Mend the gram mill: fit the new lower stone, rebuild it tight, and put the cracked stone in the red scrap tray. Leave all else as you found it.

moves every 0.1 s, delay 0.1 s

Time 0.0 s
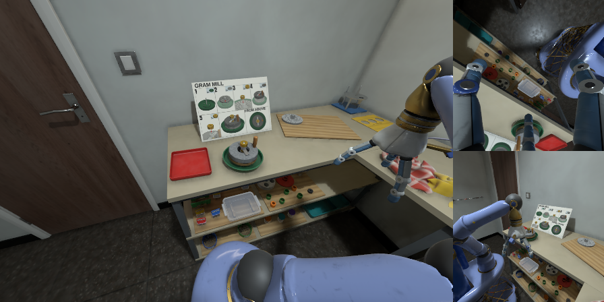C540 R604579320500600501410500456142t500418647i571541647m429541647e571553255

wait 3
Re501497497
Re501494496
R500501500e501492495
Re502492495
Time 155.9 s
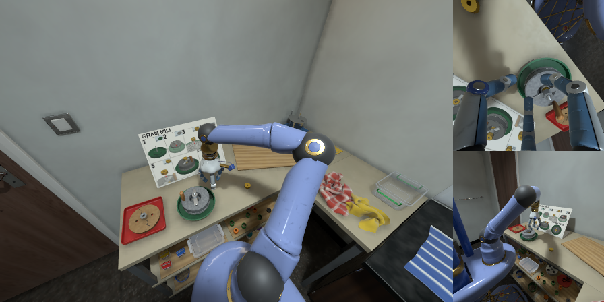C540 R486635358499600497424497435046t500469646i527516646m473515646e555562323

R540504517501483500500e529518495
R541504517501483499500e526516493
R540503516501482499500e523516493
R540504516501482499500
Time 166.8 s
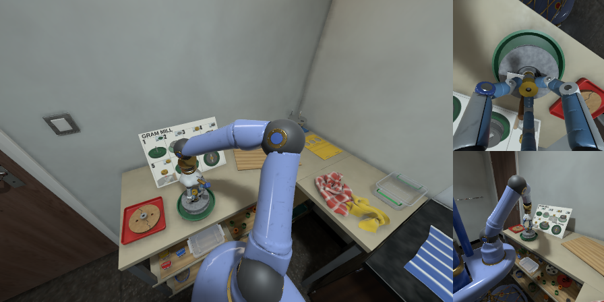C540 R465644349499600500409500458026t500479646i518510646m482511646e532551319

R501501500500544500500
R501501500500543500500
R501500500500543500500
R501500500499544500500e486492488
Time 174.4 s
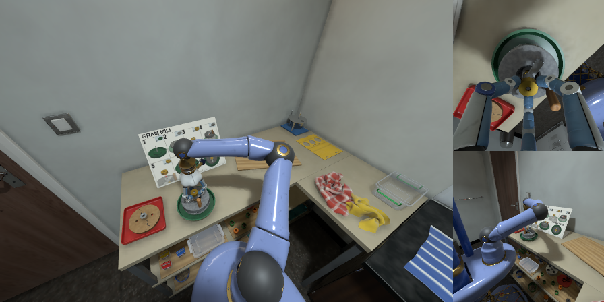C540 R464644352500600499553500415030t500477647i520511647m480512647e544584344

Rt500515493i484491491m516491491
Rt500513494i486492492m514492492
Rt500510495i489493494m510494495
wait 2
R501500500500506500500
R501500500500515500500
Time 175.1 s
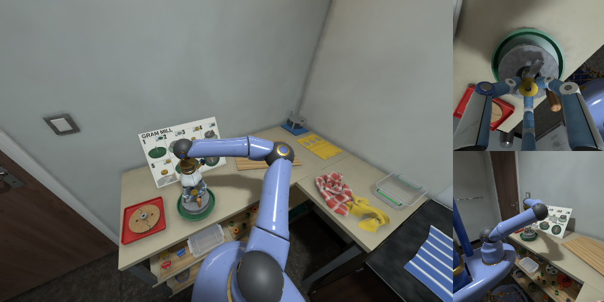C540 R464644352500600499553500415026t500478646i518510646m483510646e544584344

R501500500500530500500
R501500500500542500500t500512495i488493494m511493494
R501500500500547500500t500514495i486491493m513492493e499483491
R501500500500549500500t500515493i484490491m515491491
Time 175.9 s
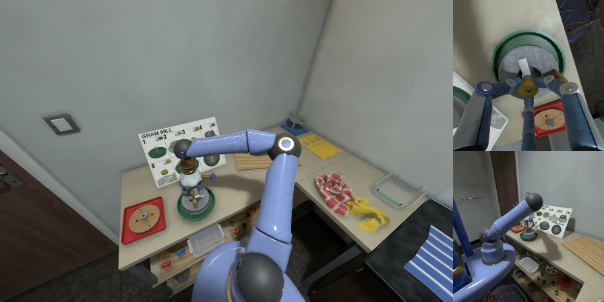C540 R466645350499600500445500416025t500479646i518510645m483511645e543571337

R500500500500548500500
R500500500500548500500e492482486
R501500500500548500500
R501499500500548500500
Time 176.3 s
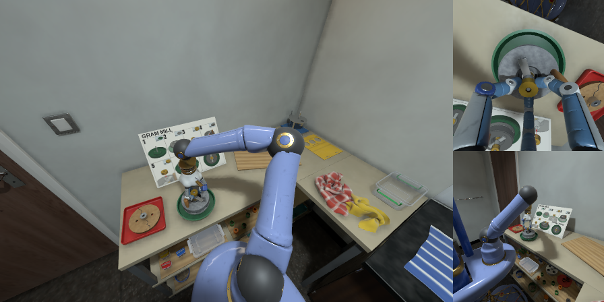C540 R465644348500600501401500483025t500479646i518510645m483511645e540562331

R501499500500548500500
R500500500500548500500
R500500499500548500500
R501499499500548500500
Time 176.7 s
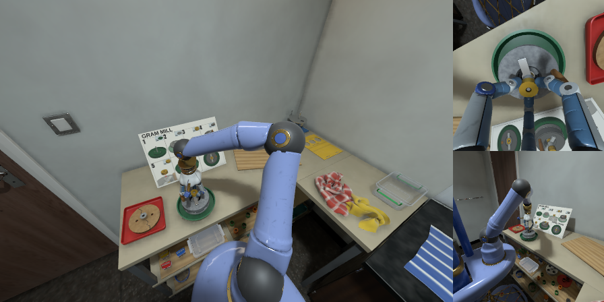C540 R463644348500600501411500545025t500479646i518510645m483511645e535554323

R501499500500548500500
R500500500500548500500
R500500500500548500500m513488492
R501499500500548500500
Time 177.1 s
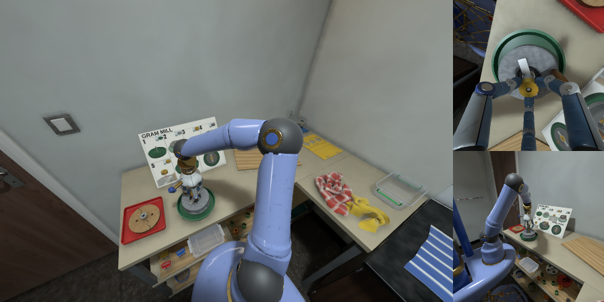C540 R462644348500600501463500593025t500479646i518510646m483511645e529548316

R501499499500548500500
R500499499500548500500
R500499500500548500500
R500500500500548500500e494497495
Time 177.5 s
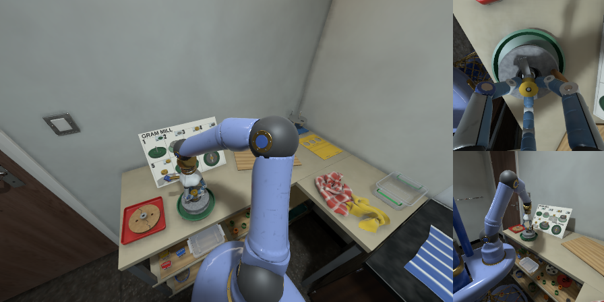C540 R461644350501600500543500590026t500479646i518510646m483510645e523544310

R500500499500548500500e500500500
R501499500500546500500t500512495i486492493m511491494e501500501
R501499500500534500500t500514494i485491492m513490493e502501502
R500500500500521500500t500515493i484490491m513489492
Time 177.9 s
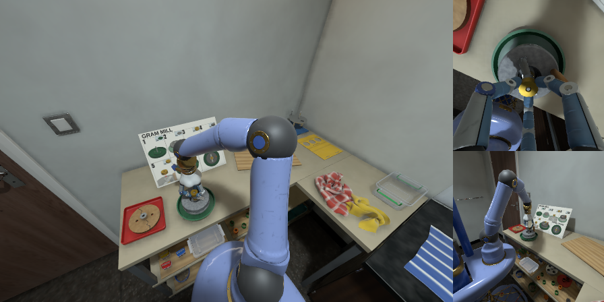C540 R462645352500600500591500543026t500479646i518510646m483510645e522544309

R500500500500510500500t500510496i489493495m508492496
hold
Rt500511495i488493494m509492495
Rt500513494i486492493m511491494
Rt500514493i485490491m513490492
Rt500515493i484490491m514489492
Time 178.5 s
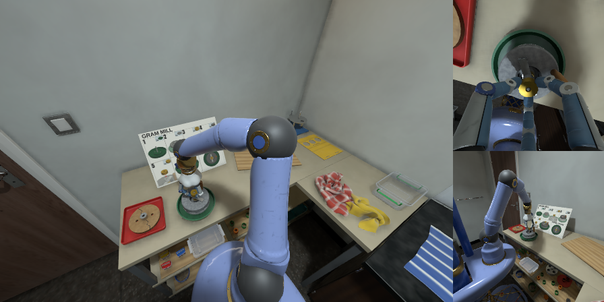C540 R462645352500600500595500530026t500479646i518510646m482510646e522544309

hold
hold
R501500500
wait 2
Rt500508497i492495496m507495497
Rt500501500i499500500m501500500
Rt500499500i501500500m499500500
Rt500499500i501501500m498501500
Rt500498500i502501500
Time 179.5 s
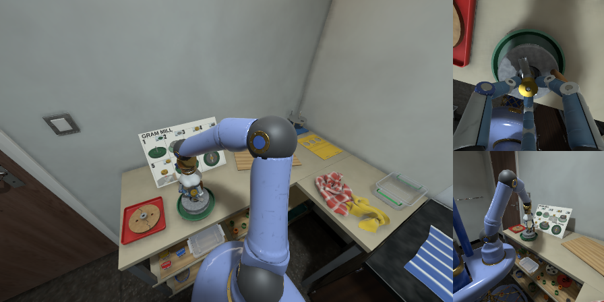C540 R462645352500600500595500530028t500477647i519511646m482511646e522544309

Rt500498500i502502500m498501500
Rt500495499i505504500m495503500
R500500500t500496500i507505501
Rt500497500i507505501m496502501
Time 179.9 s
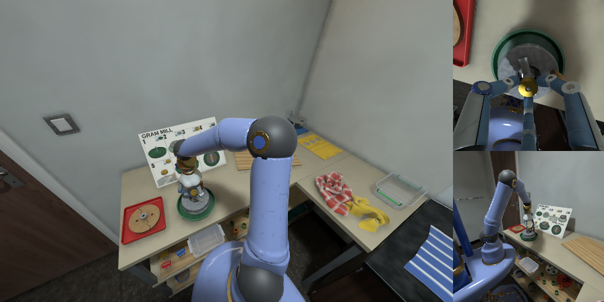C540 R462645352501600500595500530036t500473646i522512646m478513646e522544309

Ri506505501
R500497500500497500500t500499500
R500492500500490500500m499501500
R500488500500485500500i500501500
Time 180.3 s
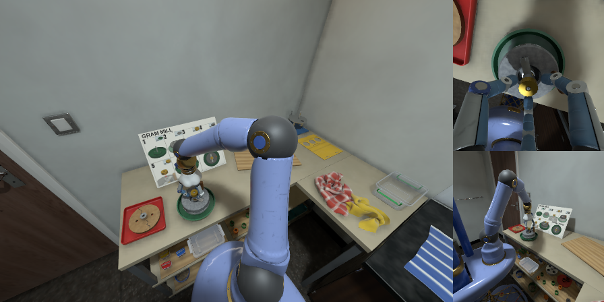C540 R462644352501600500594500534044t500471646i528516647m475514647e522544309

R500487500500483500500i498499500
R500490500499475500500i497498500
R500495500499462500500
R500499501500453500500
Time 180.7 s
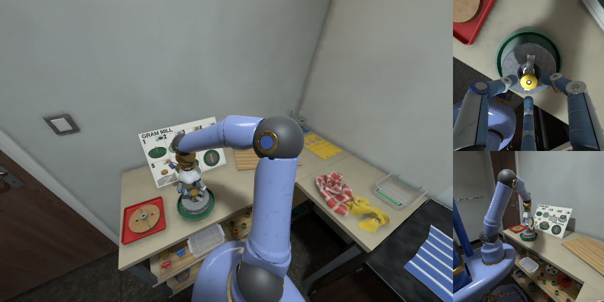C540 R461639351501600499577500564044t500471646i527516647m475515647e525544309

R500500500500451500500
R500500500500450500500
R501500500500450500500
R500501500500450500500
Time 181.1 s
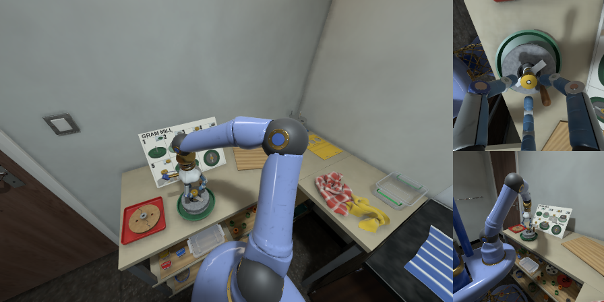C540 R461639349501600500512500599043t500471646i526515647m475515647e531548316

R500501500500451500500
R500500500500450500500
R500500500500450500500
R500500500500450499500
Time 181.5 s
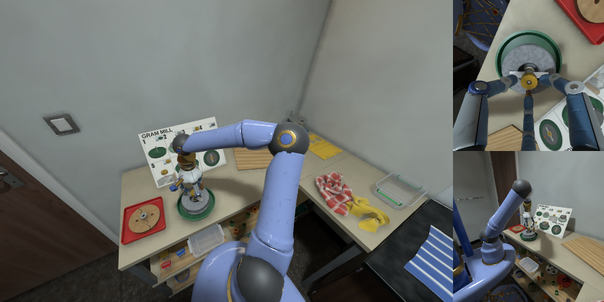C540 R462639348500600501441499581043t500471646i526515647m475515647e537555323

R500500500500450499500
R499500500500451500500
R500500500500451500500e508523518
R500500500500450500500
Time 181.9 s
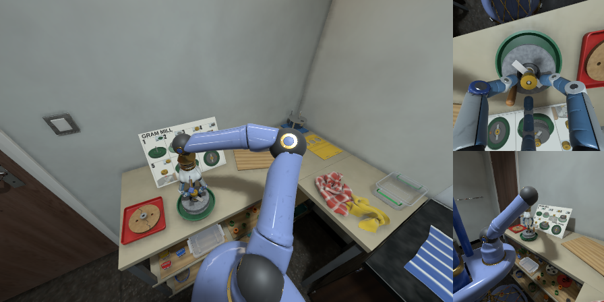C540 R464639348500600501402499518043t500471646i526515647m475515647e541563331

R500501500500450499500
R500500499500450499500e503522515
R500500499500450500500
R500500500500451500500
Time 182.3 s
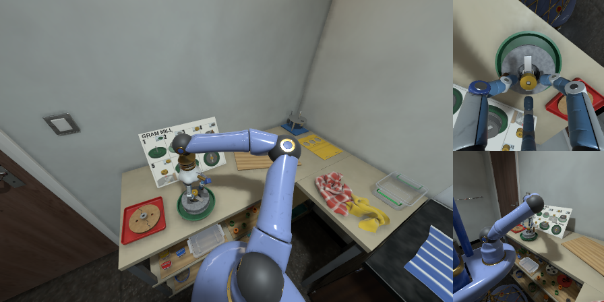C540 R466639349499600500416500445043t500471646i526515647m475515647e544574338

R500500500500451500500e499521512
R499500500500450500500
R500501500500450500500e499509505
R500500500501451500500
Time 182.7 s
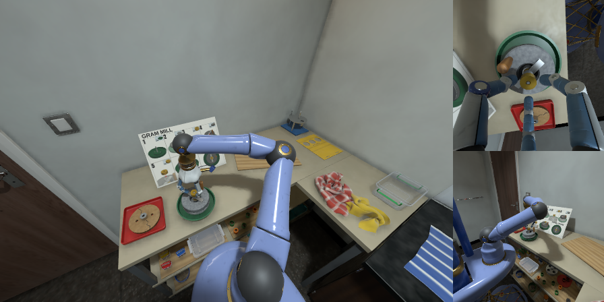C540 R465639351499600500477499403043t500471646i526515647m475515647e545583343

R500500500501451500500e499500500
R500503500500457500500e499498499
R500508499500471500500
R500511500500483500500
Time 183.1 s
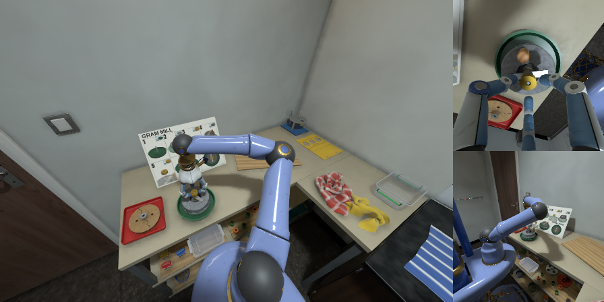C540 R465640352499600499542500409043t500471646i526515647m475515647e544583344

R500512500500491500500e500503501
R500509499500496500500e501498499
hold
hold
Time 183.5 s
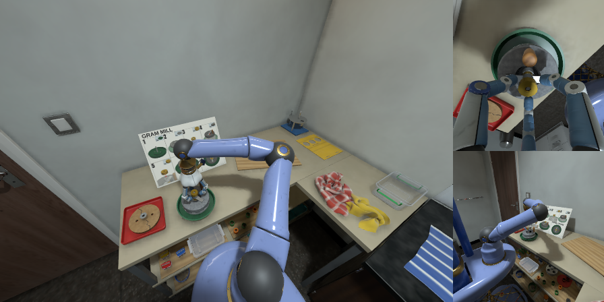C540 R464645352500600499553500415043t500471646i526515647m475515647e544585344

R500500501500500500500
hold
hold
Rt500505500i496497500m504497500
Rt500510500
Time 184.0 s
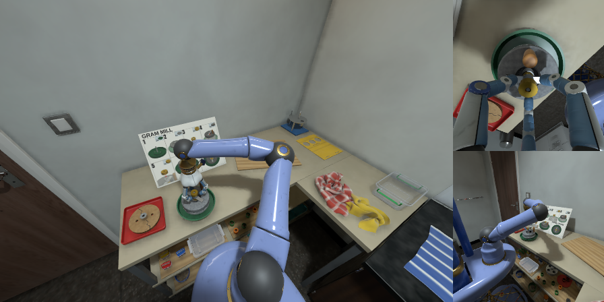C540 R464645352500600499553500415043t500471646i526515647m475515647e544585344

Rt500505500i496497500m504497500
Rt500505500i495498500m504498500
Rt500499500i495498500m504498500
Rt500502499i498499499m502499499
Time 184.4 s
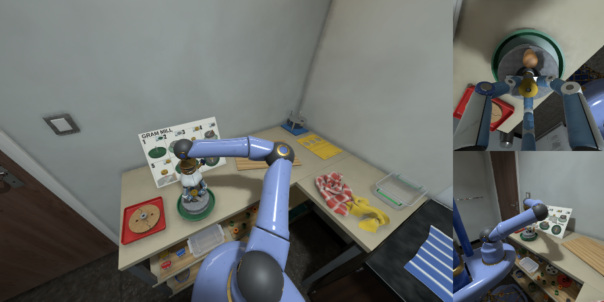C540 R464645352500600499553500415032t500477647i521512647m479512647e544585344

Rt500507497i493496496m507496496
Rt500513495i487492493m514492493
Rt500516493i484490491m517490491
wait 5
R500498499
hold
hold
R500499499500507500500
R500499499500515500500
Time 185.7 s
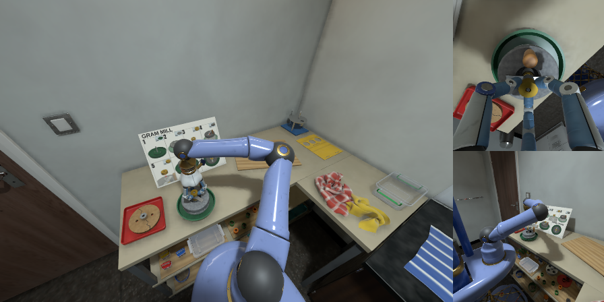C540 R464645352500600499553500415026t500479646i517510645m482511645e544585344

R500499499500529500500
R501499500500541500500t500510496i490496496m508492496e500485492
R501499500500547500500t500512495i488495494m510490494
R500499500500548500500t500513494i486494493m512489493
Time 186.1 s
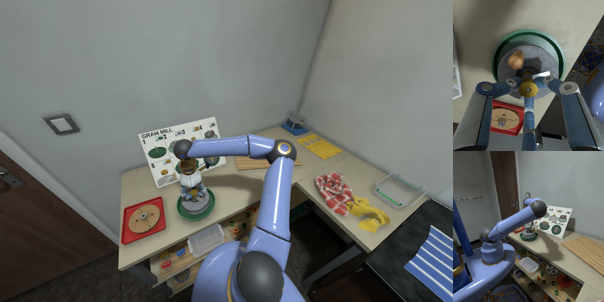C540 R465645352499600500514500401026t500479646i518509645m483511646e544580342

R500499500500548500500t500515493i485492492m515488491e497481489
R500499500500548500500
R500499500500548500500
R500499500500548500500
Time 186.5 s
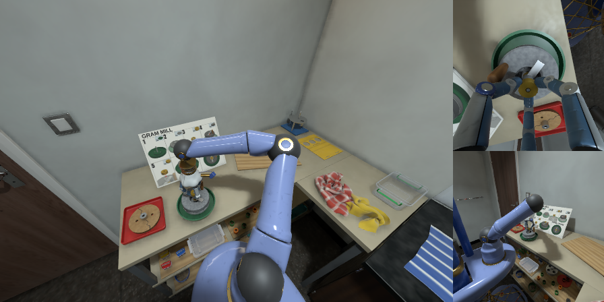C540 R466645350499600500445500416025t500479646i518510645m482511646e543571337

R501499500500548500500e495482487
R501499500500548500500
R501499500500548500500
R501499500500548500500
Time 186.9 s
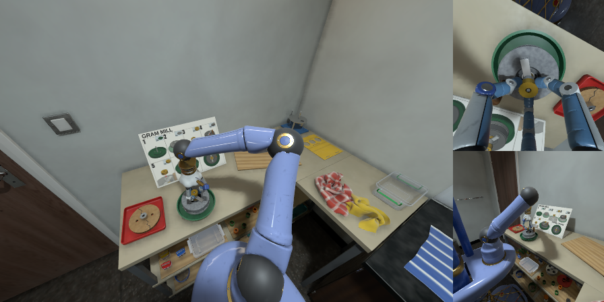C540 R465645348500600501403500474025t500479646i517510645m482511646e540563331

R501499500500548500500
R501499500500548500500
R501499500500548500500
R501499500500547500500
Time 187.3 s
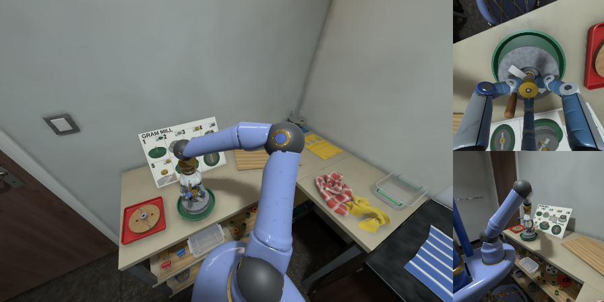C540 R463645348501600501411500546025t500479646i518510645m482511646e535554323

R501499500500548500500i484493492m514486491
R501499500500548500500
R501499500500548500500
R501499500500549500500
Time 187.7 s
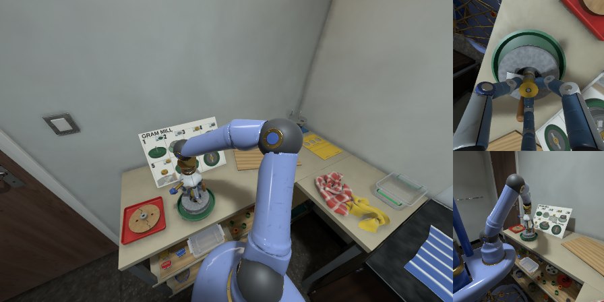C540 R462645348501600500463500593025t500479646i517510645m482511646e529548317

R501499500500548500500
R501499499500547500500
R501499499500549500500
R501499499500548500500e495496493
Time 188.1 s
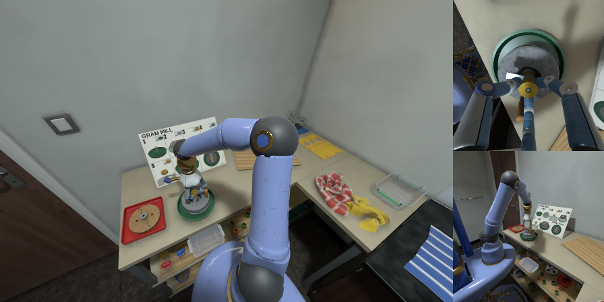C540 R461645350501600500526500597025t500479646i517510645m482511646e523545311

R501499499500548500500e500499498
R501499499500546500500e501500500
R501499499500535500500e502500501
R501499499500521500500
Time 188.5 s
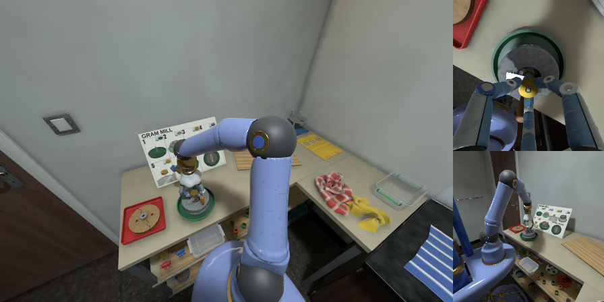C540 R461645351500600499588500548025t500479646i517510645m482511646e522544310

R501499499500510500500
hold
hold
Rt500511496i488495495m511490494
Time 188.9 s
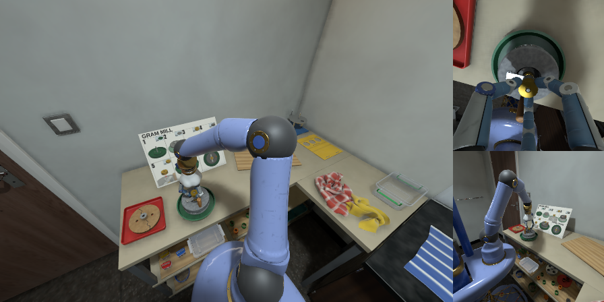C540 R462645352500600499596500529025t500479646i517510645m482511646e522544309

Rt500504498i496498498m504496498
Rt500499500i501500500m499500500
Ri501501500m499501500
Rt500499500i501501500m498501500
Rt500498500i501501500m497501500
Rt500495500i504503500m494502500
Rt500495499i505503500m493503500
Rt500496500m492503501
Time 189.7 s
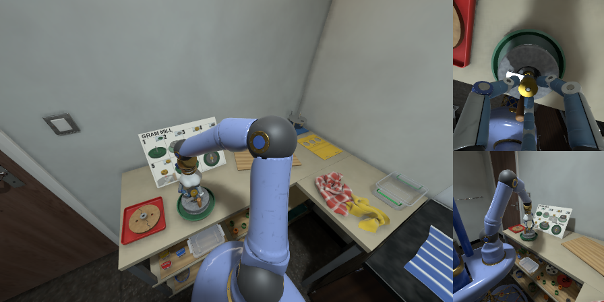C540 R462645352500600499596500530035t500473647i522513646m480513646e522544309

Rm493502501
R500499500500499500500i501501501m494501501
R500494500500493500500
R500489500500487500500
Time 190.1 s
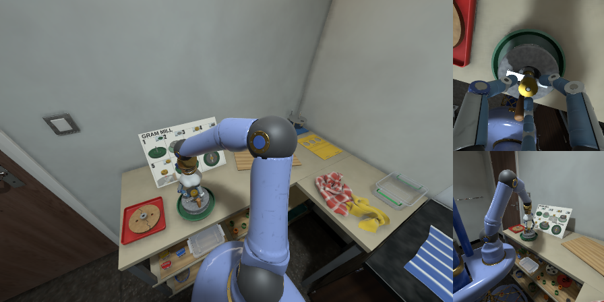C540 R462644352500600499595500532044t500471646i525515646m472516646e522544310

R500487500500484500500m501499500
R500488500500480500500m503499500
R500493499500468500500
R500498500500457499500
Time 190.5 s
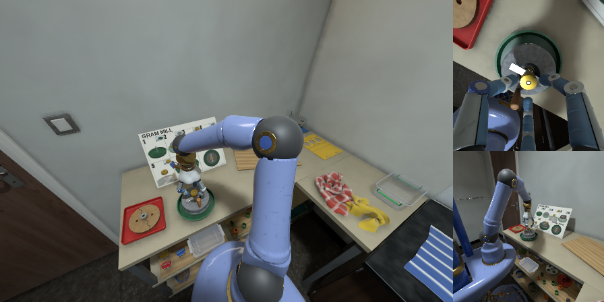C540 R461639351500600500582500558044t500470647i525515647m473515647e524543309

R500500501500451499500m501500500
R500500500500451500500m501500500
R500500500500450500500
R501500500500450500500
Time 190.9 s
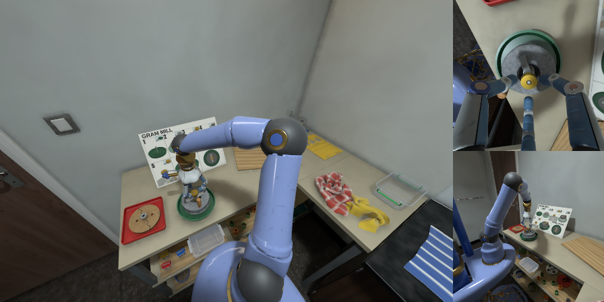C540 R461639349501600500522499598043t500470647i525515647m474515647e530547315

R500500501499451500500
R500500500499451500500
R500500500500450500500
R500500500500450500500
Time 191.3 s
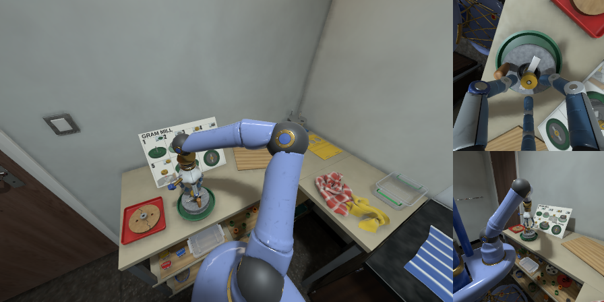C540 R462639348500600500449500586043t500470647i525515647m474515647e536554323

R500500500500450500500
R500500500500450500500e509522518
R500500499500450500500
R500500500500451500500
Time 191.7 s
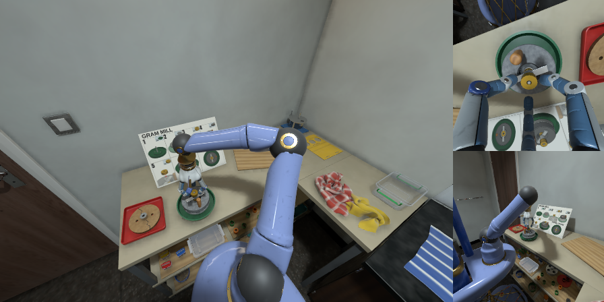C540 R464639348500600500404500527043t500470647i525515647m474515647e541563330

R499500500500450500500e505523517
R499500500501450500500
R500501500501450499500
R501500499500450499500e501521513
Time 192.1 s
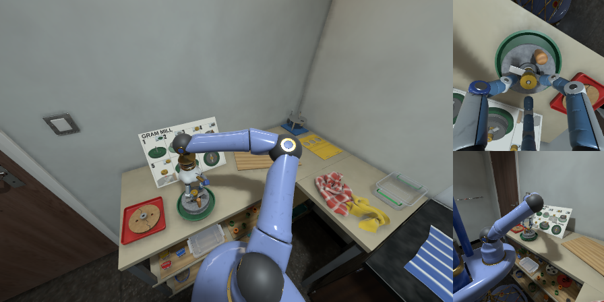C540 R465639349499600501411499454043t500470647i525515647m474515647e544572337

R500500500500450500500
R500500500500450500500e500522512
R500500499500450500500
R500500500500451500500e499505503
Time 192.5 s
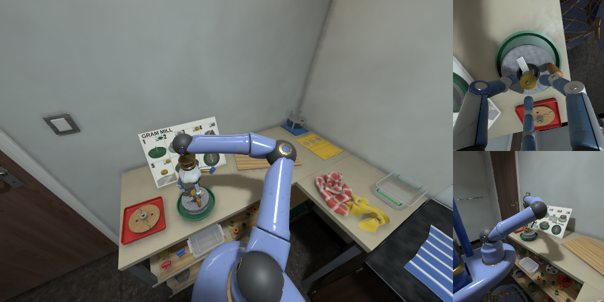C540 R466639350499600500459499409043t500470647i525515647m474515647e545582343

R500500500501451500500e499495498
R500501500501452500500e499497499
R501506500500463500500
R501510500500478500500e500503501
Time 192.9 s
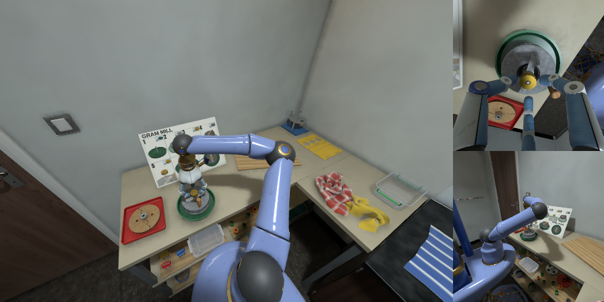C540 R465640352499600500538500407043t500470647i525515647m474515647e544583343

R500512500500488500500e500497498
R499510499500494500500e500496498
R500506500500497500500e500498499
hold
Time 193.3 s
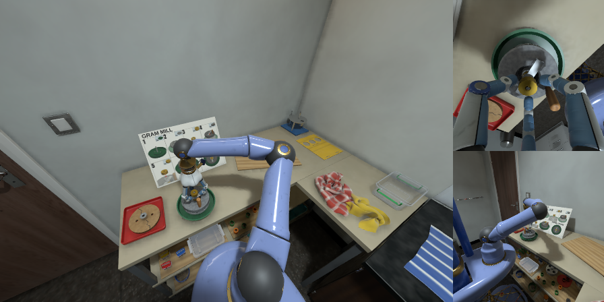C540 R464644352500600499553500415043t500470647i525515647m474515647e544583343

hold
hold
Rt500505500i495497500m504497500
hold
Rt500505500i495497500m504497500
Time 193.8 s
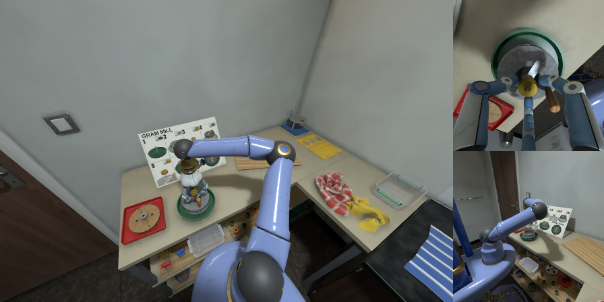C540 R465644352500600499553500415038t500473647i523514647m476514647e544583343

Rt500505500i495497500m504498500
Rt500505500m504498500
Rt500502499i497498499m502499499
Rt500506497i492495495m508496496
Rt500511494i485491491m514492492
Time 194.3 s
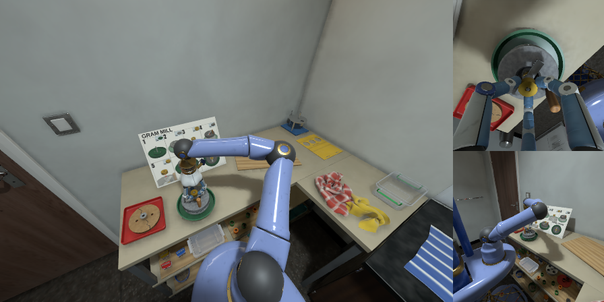C540 R464644352500600499553500415029t500477647i518511647m480511647e545583343

Rt500515494i483490490m517490491
Rt500514494
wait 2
R500500499500507500500t500509496i490493495m510493495
R500500499500516500500
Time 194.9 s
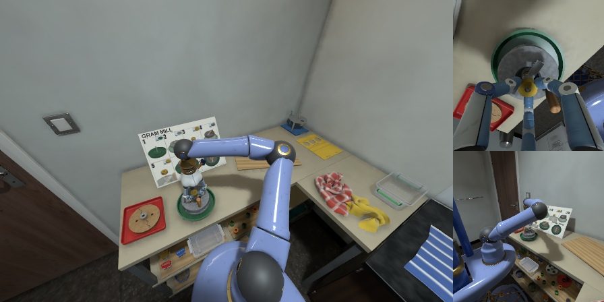C540 R465645352500600499552500415025t500478646i517510646m482511645e545583343

R500500500500529500500
R500500500500541500500i489495494
R500500500500547500500t500510496i488494494m510492495e498483491
R500500500500548500500t500511495i486493493m512491494
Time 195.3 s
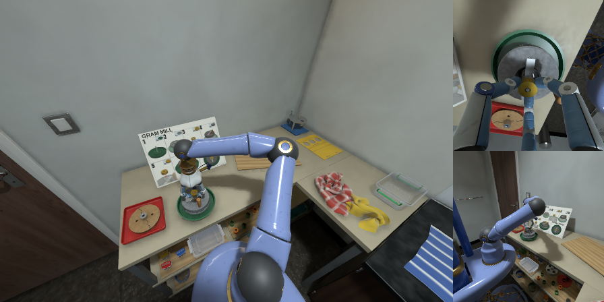C540 R465645351499600500505500400026t500478646i517510646m482511645e544577340

R500500500500548500500t500513494i485492492m514490492
R500500500500547500500t500513494i484491491m515489492
R500500500500548500500t500512495i485492493m513490493e495482488
R501500500500548500500t500513494i484491491m515489491
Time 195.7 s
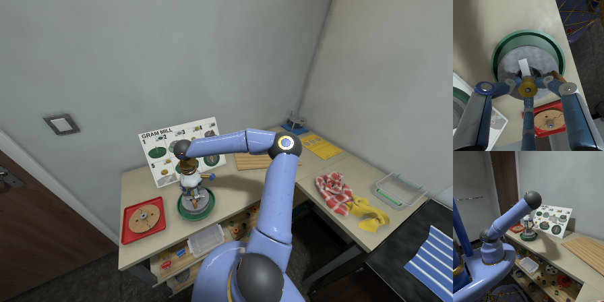C540 R466645350499600500438500422025t500479645i517510645m482511645e542569335

R501500500500548500500
R501500500500549500500
R501499500500549500500m515488492
R501499500500548500500
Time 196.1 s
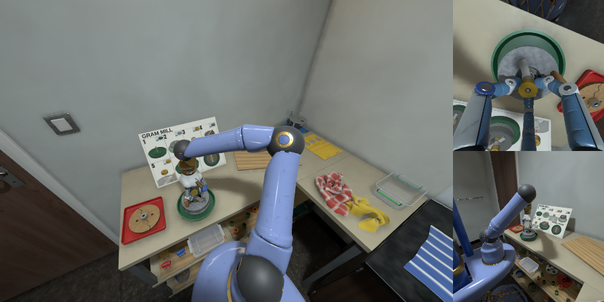C540 R465645348500600501403500474025t500479645i516510645m482511645e539561329

R501500500500548500500
R501500500500547500500
R501500500500548500500
R501500500500548500500
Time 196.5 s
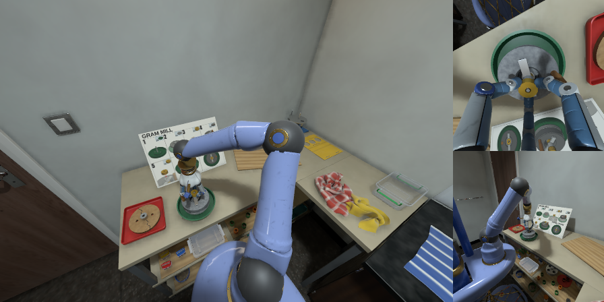C540 R463645348500600501415500553025t500479645i517510645m482511645e533553322

R502499500500548500500
R501499499499548500500
R501500499499548500500
R501500499500548500500t500512495m514486491
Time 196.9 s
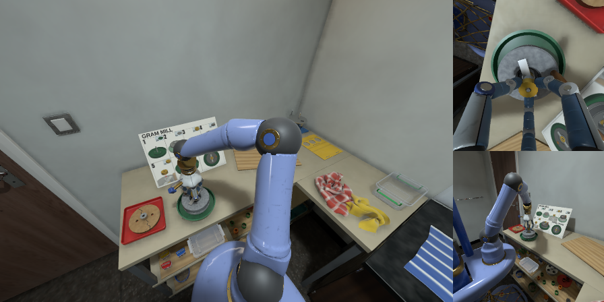C540 R462645348500600500472500596025t500479645i517510645m482511645e528547315

R501500499500548500500
R501500499500548500500
R501499499500548500500e494497493
R501499499500548500500e499500499
